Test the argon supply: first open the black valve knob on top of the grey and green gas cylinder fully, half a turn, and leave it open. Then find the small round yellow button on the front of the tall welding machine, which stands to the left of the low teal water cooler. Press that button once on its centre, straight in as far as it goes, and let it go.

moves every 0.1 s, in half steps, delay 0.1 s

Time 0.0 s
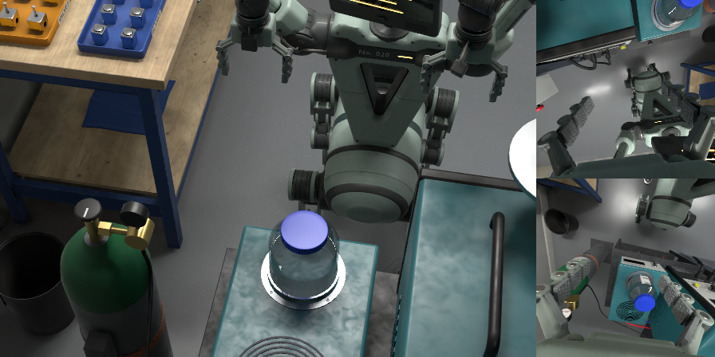C552 R484831576500600500598500478116e459803650 L585812543500600499402500520116e631791603

hold
R495500495498510500500
R485500487496526501496
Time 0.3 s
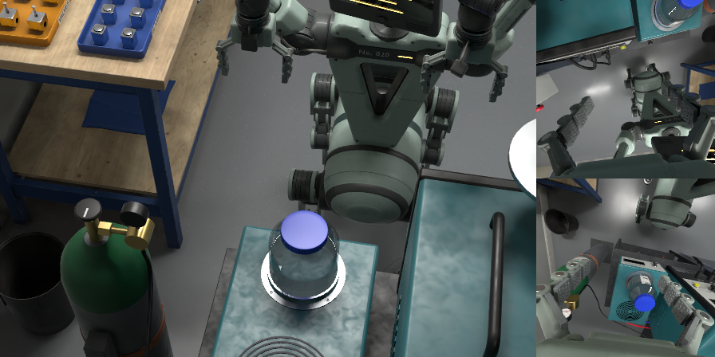C552 R484831576500600500597500477116e459803650 L585812543500600499402500520116e631791603

R479500482496534501500
R477502483494536501494
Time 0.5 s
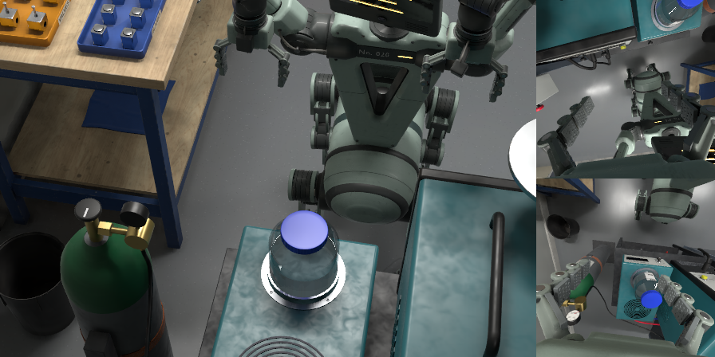C552 R482831574499600498594500466116e459803650 L585812543500600499402500520116e631791603

R475502483494536501500
R477502483494536499495
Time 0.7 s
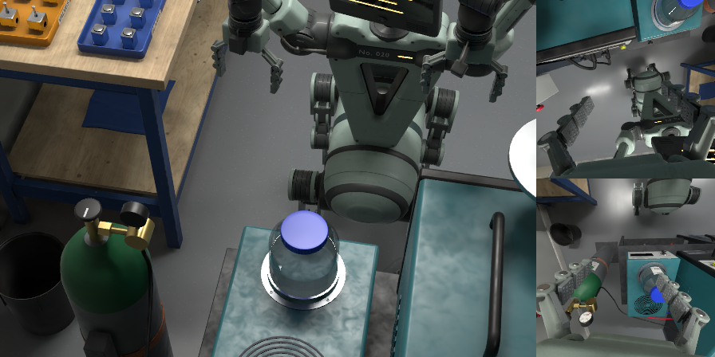C552 R479831572498600497588500453110e460802651 L585812543500600499402500520116e631791603

R479504480494536499500
R479504480494536501500
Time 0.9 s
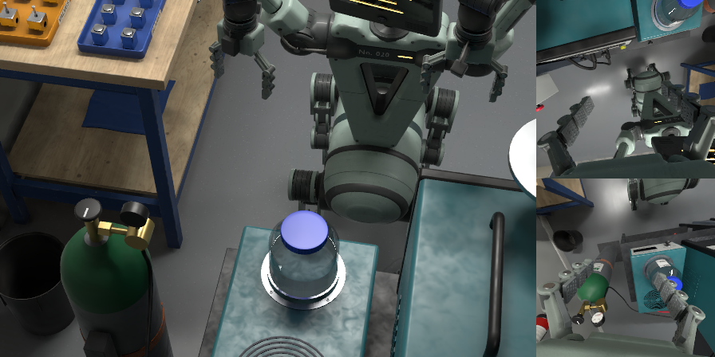C552 R477831570498600495581498441107e460802651 L585812543500600499402500520116e631791603

R477500481494536501500e499500496
R477498481492536500496e492506494
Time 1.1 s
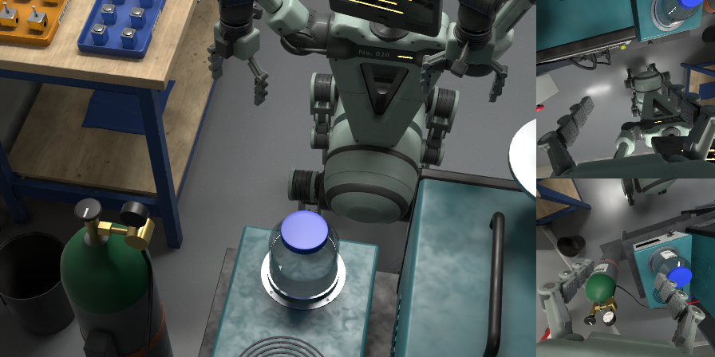C552 R474832568497600493572497430107e461801651 L585812543500600499402500520116e631791603

R477502481492536500500e495506495
R477504483494536499500e497504495
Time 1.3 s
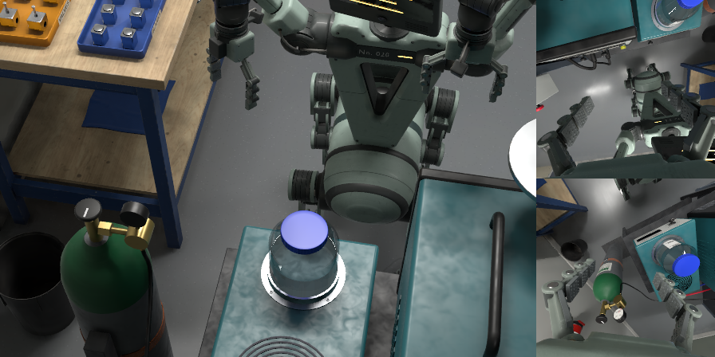C552 R472832566496599490561495421103e460802650 L585812543500600499402500520116e631791603

R479502482494536499500e496502493
R479502482494536499496e494504493
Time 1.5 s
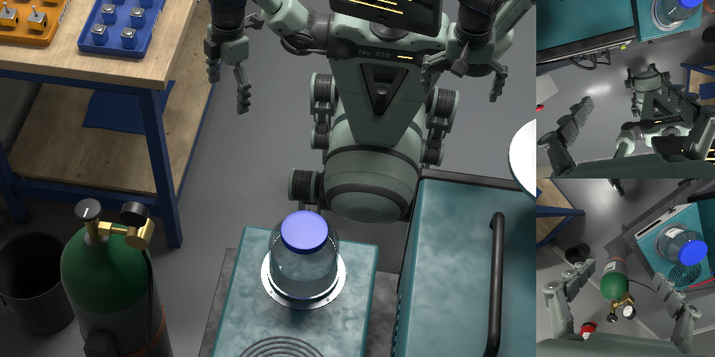C552 R469832565495599489549493413103e460802649 L585812543500600499402500520116e631791603

R477502483494534499500e494504493
R477502481494534499497e496504493
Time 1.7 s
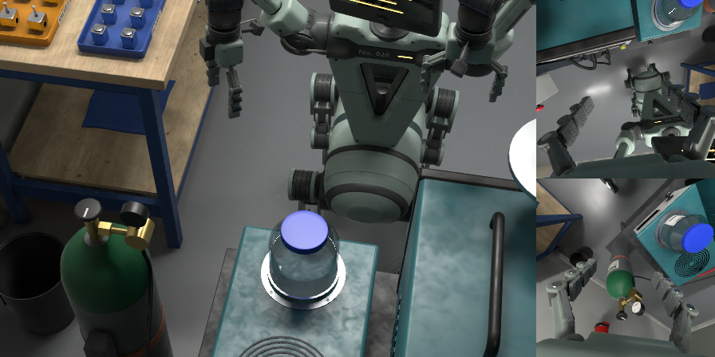C552 R467832563494599488536491407099e459803648 L585812543500600499402500520116e631791603

R477502481492536500500e496504493
R477502481492536500500e496504493
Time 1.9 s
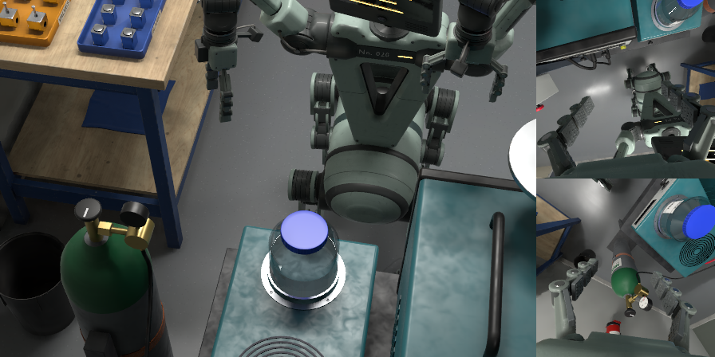C552 R464832561492599486523488403096e459803647 L585812543500600499402500520116e631791603

R477502481492536500500e496504493
R477504483491536498496e496504493
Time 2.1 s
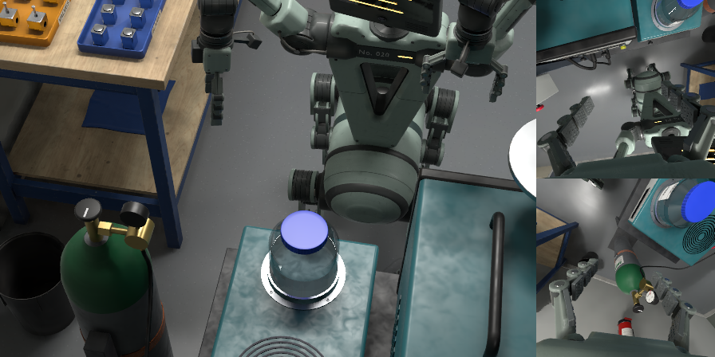C552 R462833559490598484509485402096e458804647 L585812543500600499402500520116e631791603

R477504483491536498500e496504493
R477504483491534498497e496504491
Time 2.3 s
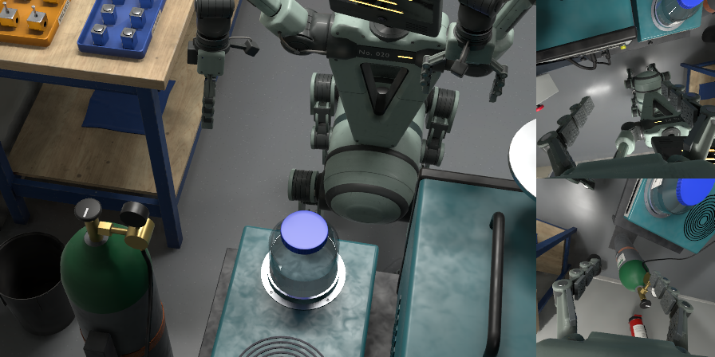C552 R459833557489598483495482402092e458804646 L585812543500600499402500520116e631791603

R479504480492534500500e496504491
R477504481492536500500e495504489
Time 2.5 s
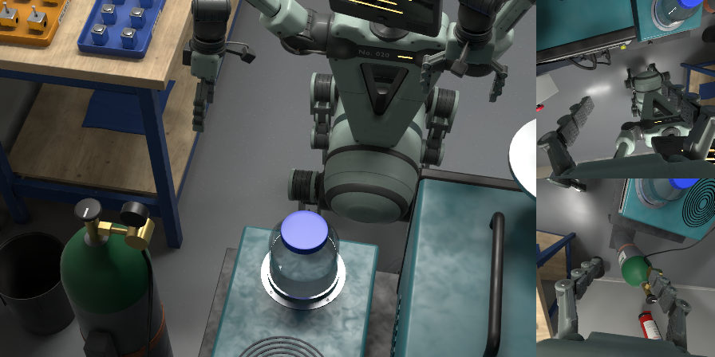C552 R457834555487597481481479404090e458805645 L585812543500600499402500520116e631791603

R477504483491536498500e497504488
R477504483491534498496e498506490
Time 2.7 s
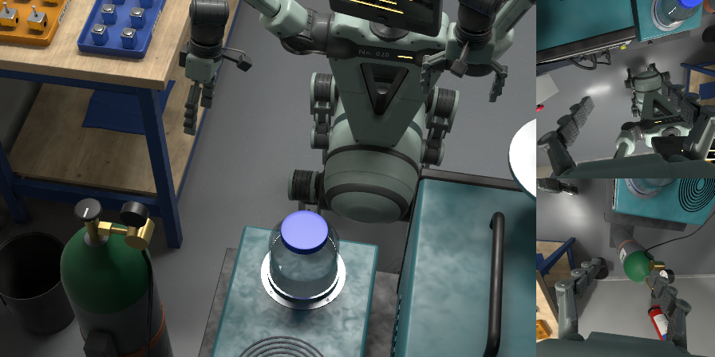C552 R455834553485597480468476408090e457805643 L585812543500600499402500520116e631791603

R477504481491534498500e497504488
R479504480491534498500e495504489
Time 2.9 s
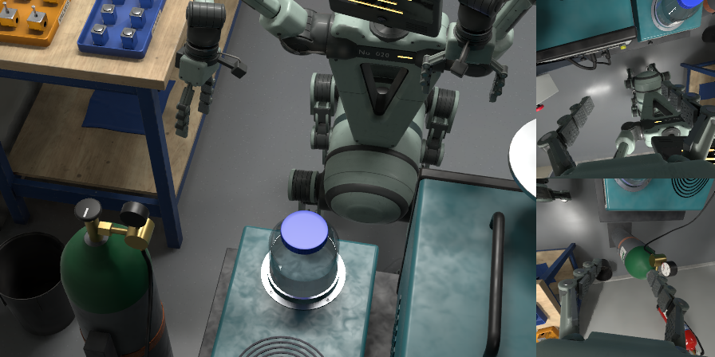C552 R452834551483596479456474414086e457806642 L585812543500600499402500520116e631791603

R477504483489536498500e496504491
R478506485489536498500e496506491
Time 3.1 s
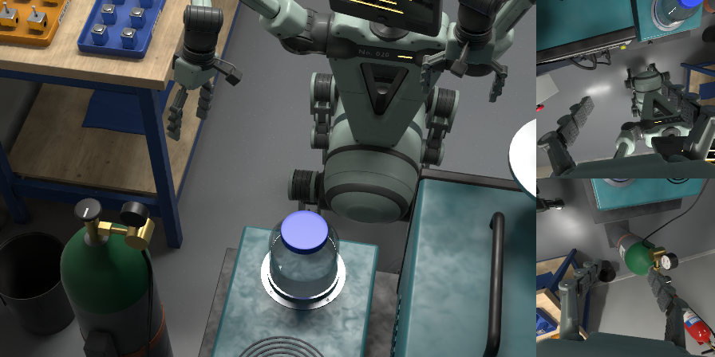C552 R450835549481596478444471422086e457806641 L585812543500600499402500520116e631791603

R476506485491534498500e491512488
R477506483489534498497e493510487
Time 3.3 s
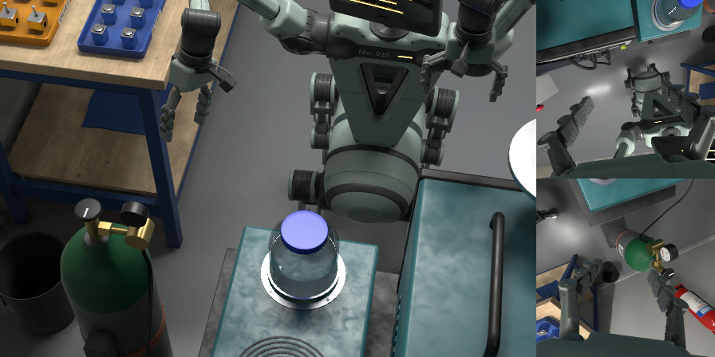C552 R448836547479595478433469432086e456807640 L585812543500600499402500520116e631791603

R477506481489534498500
R479506480489534498500
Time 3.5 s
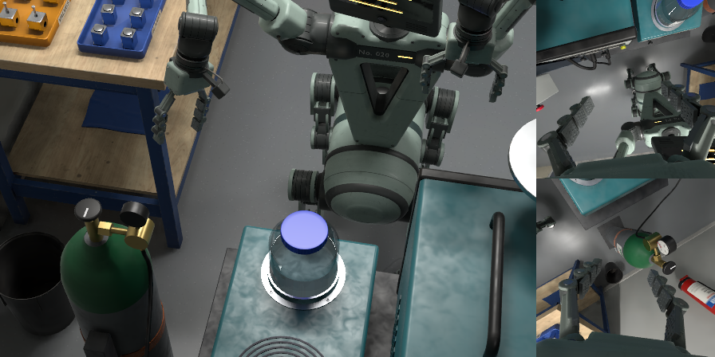C552 R445837545476594477425467443086e455808638 L585812543500600499402500520116e631791603

R479506482489534498500e492510485
R477506483489534498500e490514484
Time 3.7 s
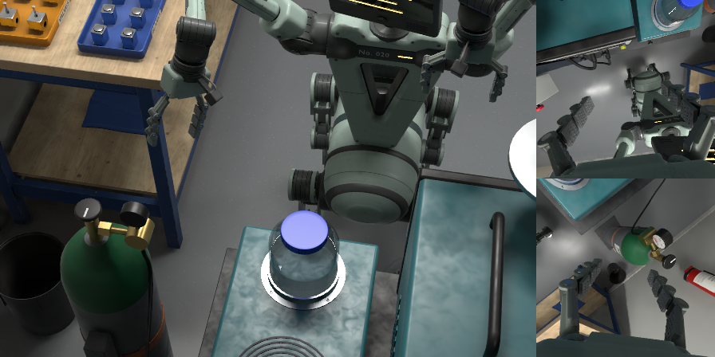C552 R443837543474594477418466455085e456808637 L585812543500600499402500520116e631791603

R475508481487534499500e499504486
R479508480487534499500e501502487
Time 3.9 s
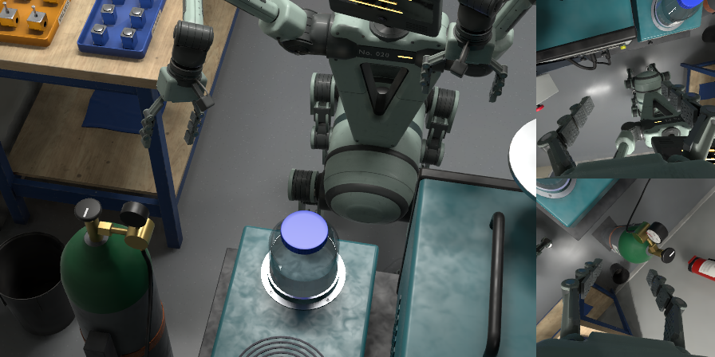C552 R440838541472593476412465468083e455809635 L585812543500600499402500520116e631791603

R481506480487534499500e494512483
R479508480487534499500e495512481
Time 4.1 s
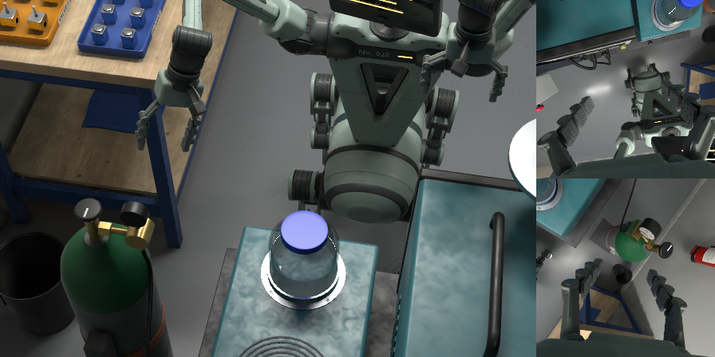C552 R438839538469592476408464482083e455809633 L585812543500600499402500520116e631791603

R477510483489534498500e500506484
R479508482487532499500e496510483
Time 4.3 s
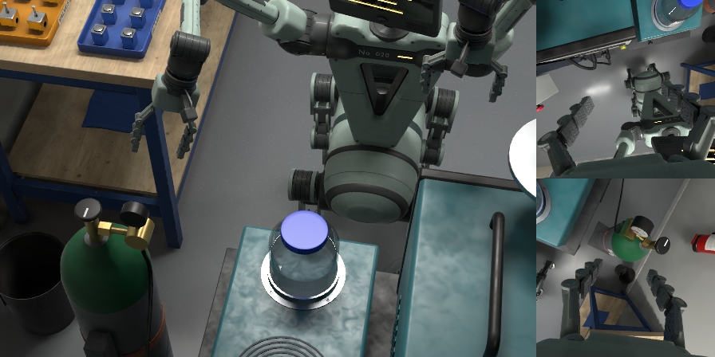C552 R436840536467591476407465496083e454811631 L585812543500600499402500520116e631791603

R477508483485532499500e492514483
R475510483487534499500
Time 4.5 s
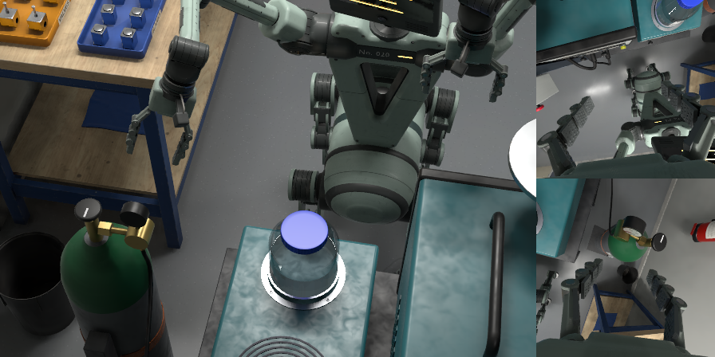C552 R434841534464590476407465510083e454812629 L585812543500600499402500520116e631791603

R477508483487534499500
R479508480485532499500
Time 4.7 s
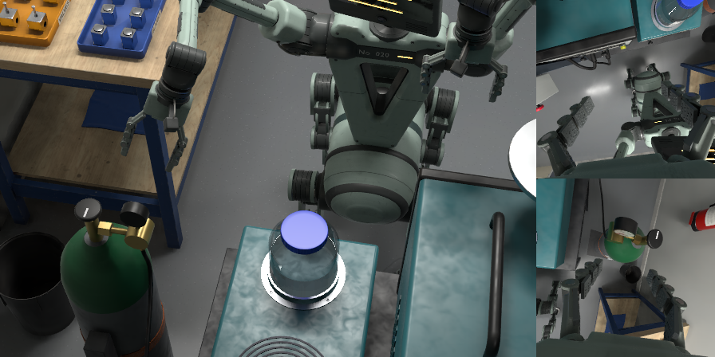C552 R431842532462589477409467524083e454813627 L585812543500600499402500520116e631791603

R482506486489524498500e497510486
hold
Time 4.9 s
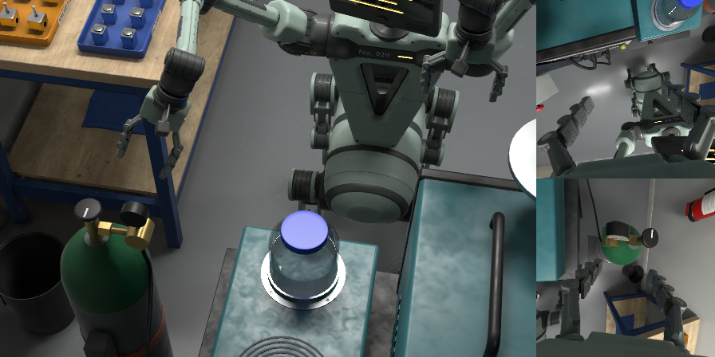C552 R429843530459588477412469536083e455813625 L585812543500600499402500520116e631791603

hold
hold
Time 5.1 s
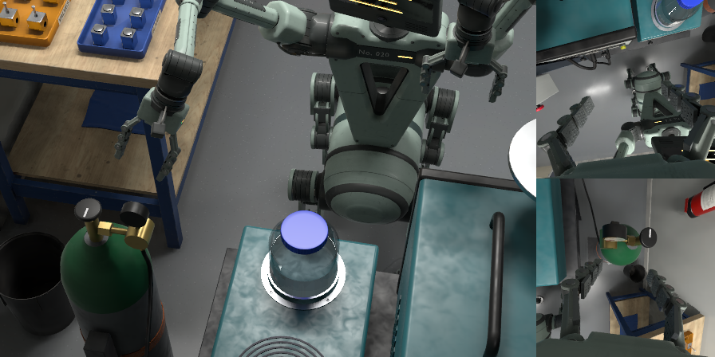C552 R428843529459588477413470538083e454814624 L585812543500600499402500520116e631791603

R498500500498502500500
R487498497494514499500
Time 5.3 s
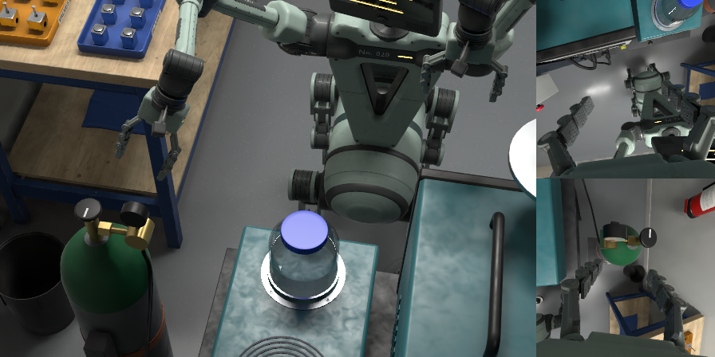C552 R428843529459588477413470539083e454814624 L585812543500600499402500520116e631791603

R476494494490528500500
R471494491485532499500e498512482
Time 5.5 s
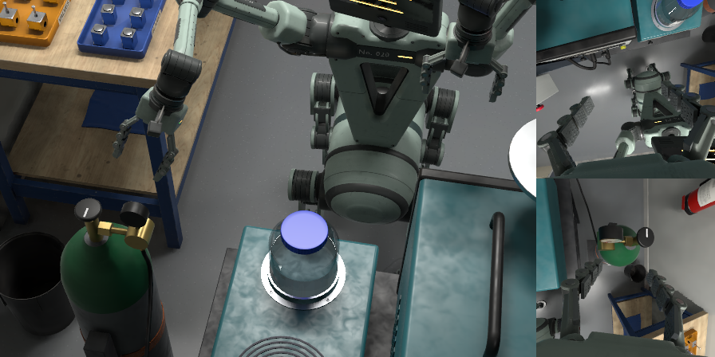C552 R426842529458588477416471546083e455814624 L585812543500600499402500520116e631791603

R471498491485532499500e494516483
R469502491485532499500e500508484
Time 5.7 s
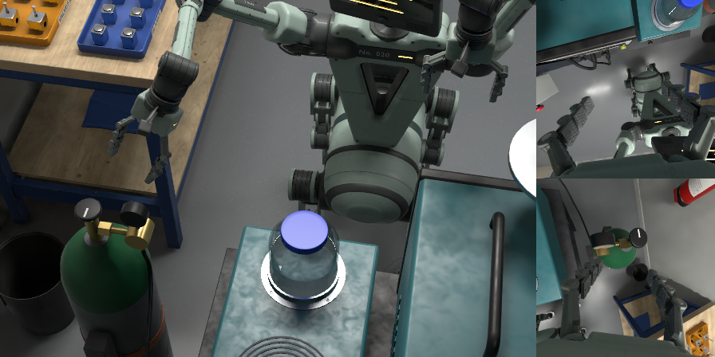C552 R423842528455587478423474558083e455815622 L585812543500600499402500520116e631791603

R474500488484532502500e506504482
R476502487484532502500
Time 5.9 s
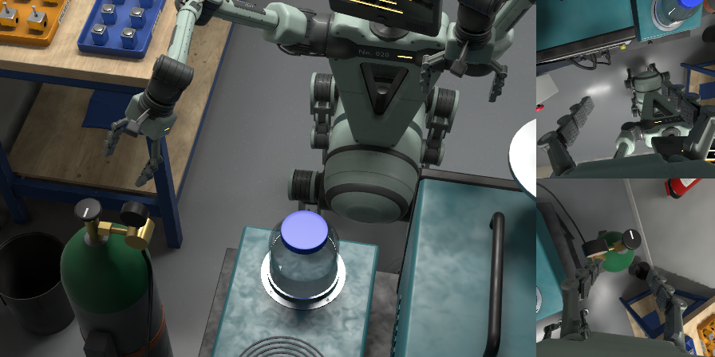C552 R420842526453586479431478569083e455816620 L585812543500600499402500520116e631791603

R478506485484532500500
R478512485484532500500e503510477
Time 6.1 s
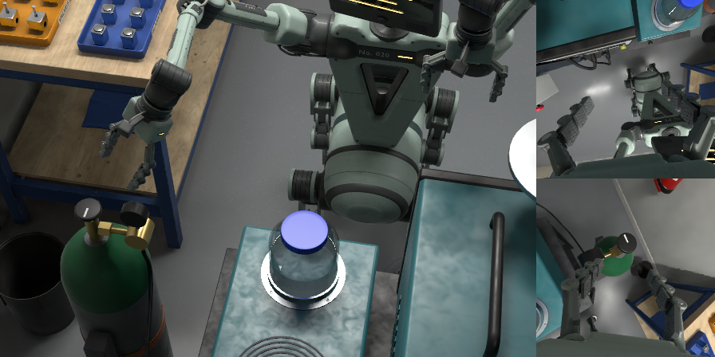C552 R417842525450584480440483578083e456817618 L585812543500600499402500520116e631791603

R479514482484532502500e498518476
R481518482484532502500e500518475
